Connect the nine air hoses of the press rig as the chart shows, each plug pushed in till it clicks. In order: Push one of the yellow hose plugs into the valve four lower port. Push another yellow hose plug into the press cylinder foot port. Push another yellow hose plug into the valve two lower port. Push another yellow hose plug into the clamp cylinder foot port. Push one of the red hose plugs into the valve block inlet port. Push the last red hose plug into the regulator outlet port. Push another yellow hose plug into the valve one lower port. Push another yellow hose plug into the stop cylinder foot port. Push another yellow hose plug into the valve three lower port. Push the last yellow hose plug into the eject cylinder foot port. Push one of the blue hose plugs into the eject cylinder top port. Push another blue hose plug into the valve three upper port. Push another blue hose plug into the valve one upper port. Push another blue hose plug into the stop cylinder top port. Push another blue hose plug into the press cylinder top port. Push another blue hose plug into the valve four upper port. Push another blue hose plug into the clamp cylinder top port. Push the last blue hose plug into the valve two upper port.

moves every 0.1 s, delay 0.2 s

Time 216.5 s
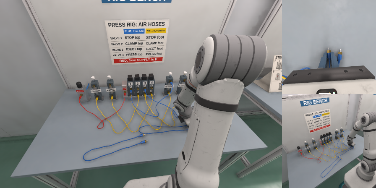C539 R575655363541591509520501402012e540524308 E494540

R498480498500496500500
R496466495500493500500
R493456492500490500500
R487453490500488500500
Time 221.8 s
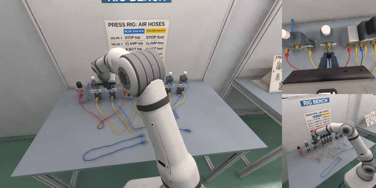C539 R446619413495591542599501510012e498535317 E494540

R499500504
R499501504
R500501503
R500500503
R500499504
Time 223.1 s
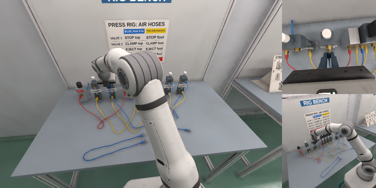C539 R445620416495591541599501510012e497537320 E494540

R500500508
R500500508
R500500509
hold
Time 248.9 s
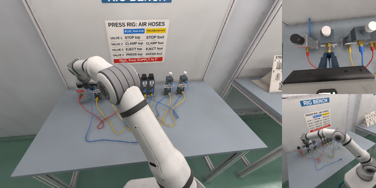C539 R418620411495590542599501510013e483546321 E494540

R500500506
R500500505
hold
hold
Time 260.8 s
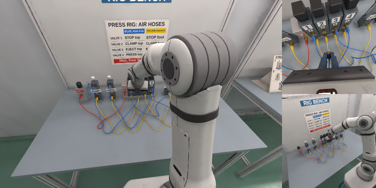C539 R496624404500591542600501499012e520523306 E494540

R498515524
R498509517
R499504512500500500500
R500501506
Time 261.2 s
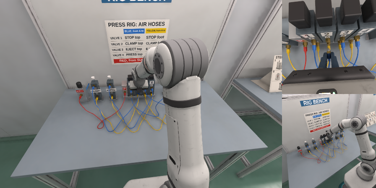C539 R495632416495591542599501510012e518529317 E494540

hold
hold
hold
hold
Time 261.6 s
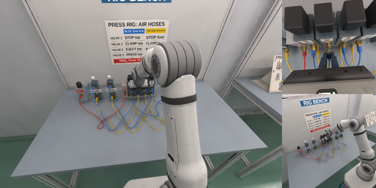C539 R495632418495591542599501510012e518530318 E494540

R499499501
R499499503
R500499504
R500500503
R499499503
R499498503
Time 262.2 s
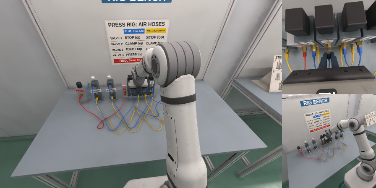C539 R494632420495591542599501510012e518530319 E494540

R499498505
R499498505
hold
hold
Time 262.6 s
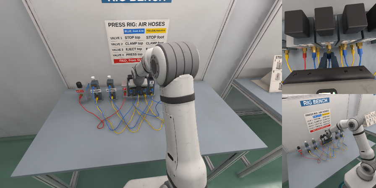C539 R494632421495591541600501510012e518531320 E494540

hold
R500498505
R500498507
R500498508
R500499509
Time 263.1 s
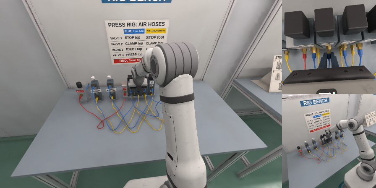C539 R494632421495591540600501510012e518531321 E494540

R500499509
R500500508
hold
hold
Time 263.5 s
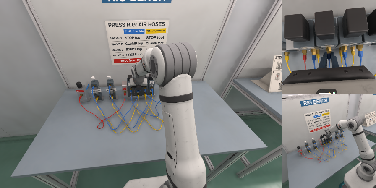C539 R494632423495592540599501510012e518532322 E494540

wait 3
R501500506
R502501504
R502500503
R502500501
R502500500
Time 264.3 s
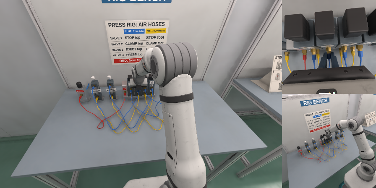C539 R494632423495591541599501511012e518532322 E494540

R502500499
hold
hold
hold
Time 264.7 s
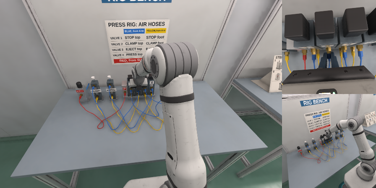C539 R494632422494591542599501510012e518531320 E494540

hold
hold
R502500500
R501499502500500500516
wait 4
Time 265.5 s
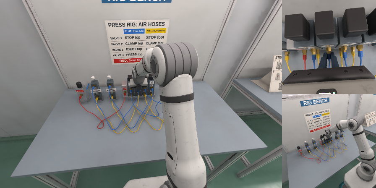C539 R494632423494591542599501511021e518531321 E494540

hold
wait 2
R501493496
R502485491
R502475481
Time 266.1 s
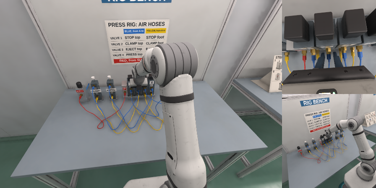C539 R494632423495591542599501510028e518531320 E494540

R501470473500500500532
R503470466
R505474463
R506478461
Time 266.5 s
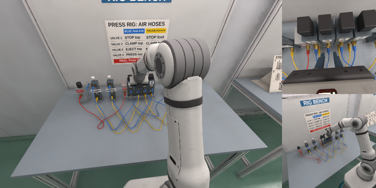C539 R495621414494590542599501510029e521524307 E494540

R505482462
R504488466
R503493472
R502496480
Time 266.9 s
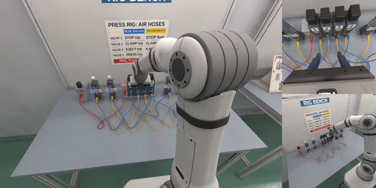C539 R497612397494590542599501511060e525518291 E494540

R502498487
R501500494
hold
hold
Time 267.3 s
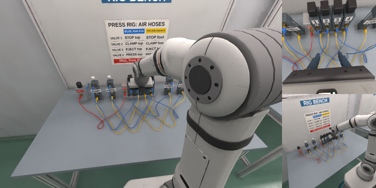C539 R498611389494591542599501510060e527517285 E494540

hold
hold
hold
hold
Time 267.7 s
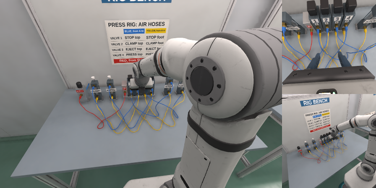C539 R498611389494591542599501510060e527517285 E494540

hold
hold
hold
hold
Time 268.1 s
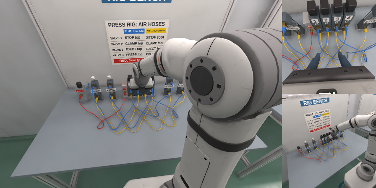C539 R498611389494591542599501510060e527517285 E494540

done
